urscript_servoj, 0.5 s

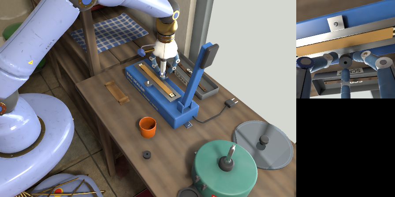R joints 10 44 14 82 -11 56 -41, 600 -3 892, 0 1 -100, 68 73 1, 34, tips 0 -25 146, 21 12 146, -22 12 146. Torso joints 519. Base. Camera 112 -604 1562, 39 56 -73, 82 -57 0
servoj([0.1703, 0.7615, 0.2449, 1.4376, -0.1869, 0.9696, -0.7083])
rq_move(194)
set_thumb([0.000, -0.025, 0.146])
set_index([0.021, 0.012, 0.146])
set_middle([-0.022, 0.012, 0.146])
set_torso([0.519])
set_base([0.000, 0.000, 0.0000])

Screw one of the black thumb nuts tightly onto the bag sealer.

servoj([0.3396, 0.8054, 0.5137, 1.4421, -0.4136, 1.0031, -1.7481])
set_thumb([0.000, -0.024, 0.146])
set_middle([-0.022, 0.013, 0.146])
set_base([0.000, 0.000, -0.0004])
